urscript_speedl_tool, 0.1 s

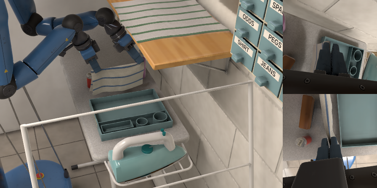R -162 845 1318, 32 93 18, 37 6 -93, 6. L 5 849 1392, 61 78 -14, 34 -42 -84, 7. Base. Camera 1890, 1 59 81, 100 -2 0

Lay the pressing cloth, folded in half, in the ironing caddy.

speedl(in_tool([0.007, 0.028, 0.017, 0.02, 0.00, 0.20]), a=5) # right
rq_move(240) # right
speedl(in_tool([-0.013, 0.055, 0.040, 0.00, -0.07, 0.19]), a=5) # left
rq_move(236) # left
set_base([0.000, 0.000, 0.00])
